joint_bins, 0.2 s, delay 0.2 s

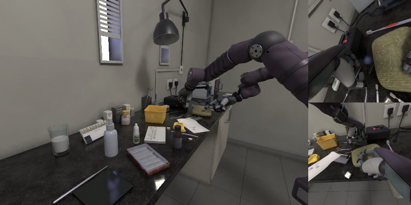R joints -31 53 -2 73 44 30 -21, 610 245 784, -34 60 -72, 88 48 0, 0, tips 35 89 106, 30 118 140, 5 31 67, -9 30 61, -21 30 56. L joints 5 35 -3 78 -24 28 -8, 741 387 787, 2 15 -99, -99 14 1, 9, tips 16 -23 122, 16 -60 123, 7 -35 79, -9 -32 70, -22 -32 62. Torso joints 305. Camera -154 770 1055, 95 -19 -23, -19 -98 2

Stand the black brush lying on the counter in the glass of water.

128 128 128 128 128 128 128 0 128 128 128 128 128 128 128 128 128 128 128 128 128 128 128 117 145 106 113 126 140 166 20 128 128 128 128 128 128 128 128 128 128 128 128 128 128 128 128
